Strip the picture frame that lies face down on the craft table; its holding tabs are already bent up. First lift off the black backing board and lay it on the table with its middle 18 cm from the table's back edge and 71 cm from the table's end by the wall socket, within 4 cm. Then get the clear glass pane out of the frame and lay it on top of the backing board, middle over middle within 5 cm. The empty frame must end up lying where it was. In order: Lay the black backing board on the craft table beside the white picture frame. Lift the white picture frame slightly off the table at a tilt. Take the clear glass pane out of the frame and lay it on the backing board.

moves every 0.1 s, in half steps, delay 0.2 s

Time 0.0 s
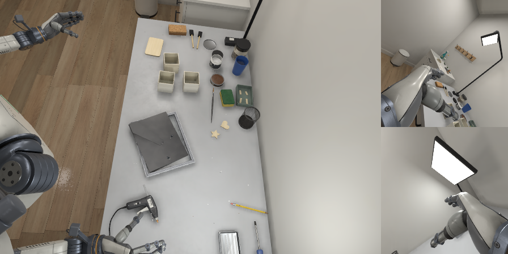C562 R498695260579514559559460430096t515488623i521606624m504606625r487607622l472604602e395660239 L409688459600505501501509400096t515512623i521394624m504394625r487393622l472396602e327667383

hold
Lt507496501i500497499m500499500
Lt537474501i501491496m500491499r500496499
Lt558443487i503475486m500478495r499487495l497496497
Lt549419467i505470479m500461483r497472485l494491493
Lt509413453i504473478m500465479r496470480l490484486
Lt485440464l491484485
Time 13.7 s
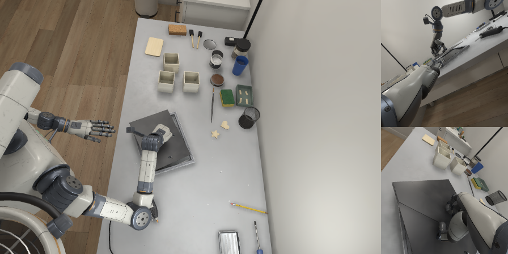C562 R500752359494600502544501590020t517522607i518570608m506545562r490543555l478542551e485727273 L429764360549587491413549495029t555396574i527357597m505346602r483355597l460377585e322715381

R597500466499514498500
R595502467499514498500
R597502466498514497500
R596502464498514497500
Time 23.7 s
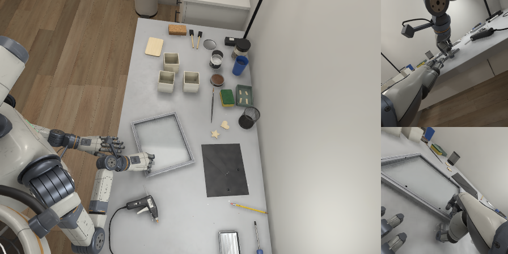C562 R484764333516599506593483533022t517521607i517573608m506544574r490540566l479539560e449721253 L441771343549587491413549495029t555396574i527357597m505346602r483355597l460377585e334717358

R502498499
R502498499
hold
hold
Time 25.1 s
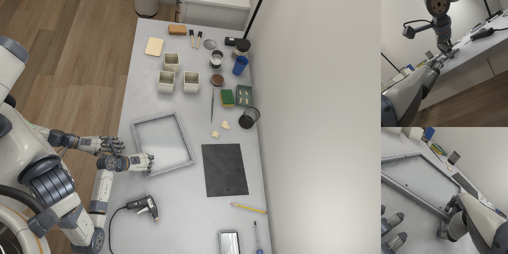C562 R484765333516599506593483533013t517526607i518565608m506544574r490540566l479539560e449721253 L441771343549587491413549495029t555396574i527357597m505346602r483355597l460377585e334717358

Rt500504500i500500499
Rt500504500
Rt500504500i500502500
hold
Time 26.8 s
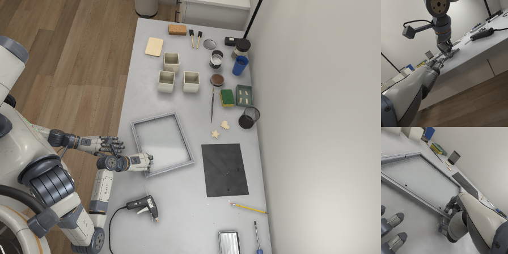C562 R484764333515599506593484533002t517535606i518560608m506544566r490541559l479540553e449721253 L441771343549587491413549495029t555396574i527357597m505346602r483355597l460377585e334717358

R503462501495500515500m500501498r500501499l500501499
R502456503494500516500
R504454502494500516500 L514504503
R507456503494498516500r499501499 L541510512
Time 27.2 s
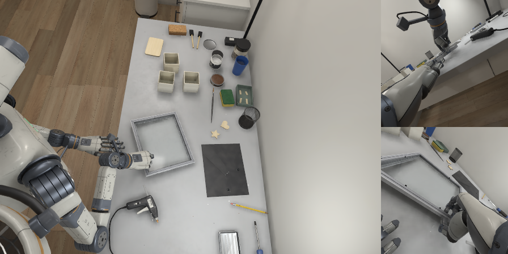C562 R484758333507600503594493533002t517535606i518560608m506544564r490541557l478541552e451721255 L441771343549587491413549495029t555396574i527357597m505346602r483355597l460377585e334717358

R507464503495498515500 L564512518
R504472502498500511500 L572506515
R501482502497500507500 L574500512
R500492500 L572498513
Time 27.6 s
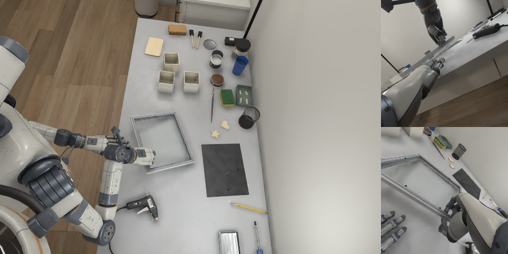C562 R485750333495600498594506534003t517535606i518560608m506545563r490542556l478542551e456722261 L449772345549587491413549495029t555396574i527357597m505346602r483355597l460377585e341721362

L572494513
L566492514
L558490512
L547492510
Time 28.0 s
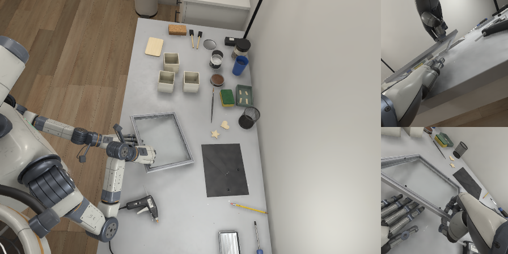C562 R485747333491600497594509533003t517535606i518560608m506545563r490542556l478542551e458722263 L465772348549587491413548495029t555396574i527357597m505346602r483355597l460377585e357725368

L534494509500498500500
L515496505
L503498501500500500500
hold
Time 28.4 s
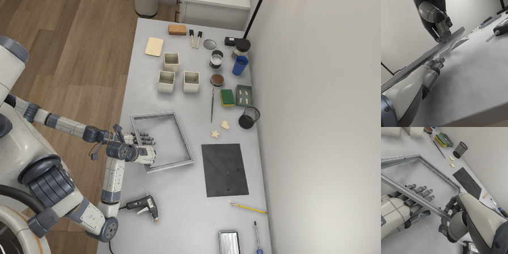C562 R485747333491600497594509533003t517535606i518560608m506545563r490542556l478542551e458722263 L475771350548587492413548495029t555396574i527357597m505346602r483355597l460377585e367725371

L500500500
R500500500t501506497i501493497
Rt500501500i500499500
Rt500498500i500502500
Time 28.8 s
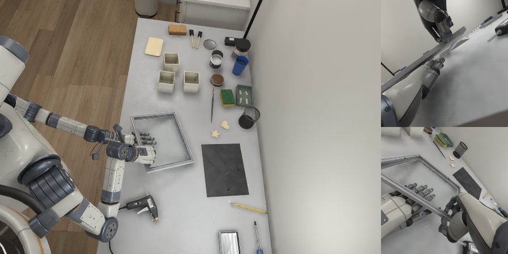C562 R485747333491600497594509533003t517535606i518560608m506545563r490542556l478542551e458722263 L476771350548587492412548495029t555396574i527357597m505346602r483355597l460377585e367725371

Rt500496501i500504499
Rt499490500i499509499m500499502r500499502l500500501
Rt500490501i499509500m500499506r500499504
Rt500492501l501498505 Li500499499
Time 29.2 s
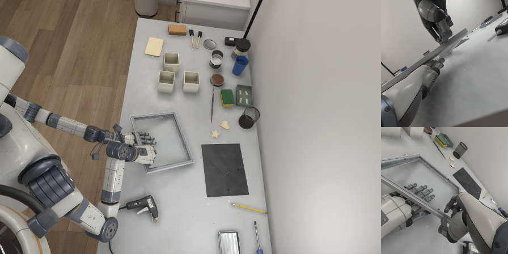C562 R485747333492600497594509534007t517532606i518563608m506545563r490542556l478542551e457722263 L475771350548587492412548495029t555396574i527357597m505347602r483355597l460377585e367725371

Rt500496500m500500506r500499506l501499503
Rm500500506l501497504 Lm500499499
Rr500499505l501498503 Lm500499498
R500492500r500500502 L500498500m500500499
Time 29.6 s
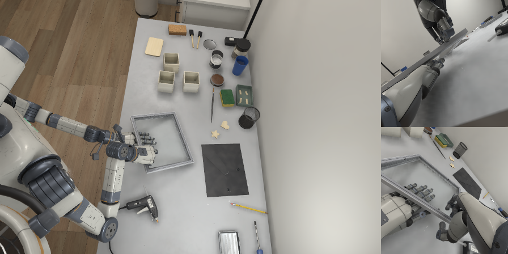C562 R485747333492600497594509534020t517523607i517571608m506544570r490541562l478540555e457722263 L475771350548587492412548495029t555396574i527357597m505347602r483355597l460377585e367725371

R497476499m500500501r500500502 Lm500499498
R496460505502500496500l500501501 Lm500499499
R496446512504500488500e518500524
R498440523508500478500l500501501e521500532
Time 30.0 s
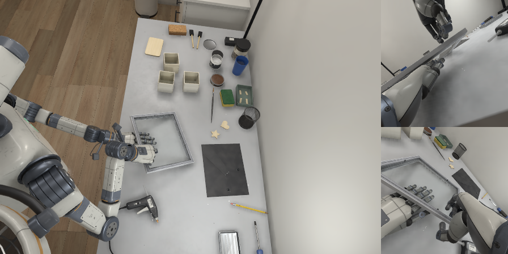C562 R485744333492600497594508534020t517522607i517571608m506544574r490540565l479538558e458722264 L476771350548587491412548495029t555396574i527356597m505347602r483355597l460377585e367725371

R502442532510500472500e518500536
R501444538511500469500
R502444539513500468500
R503444541514498467500e494508542
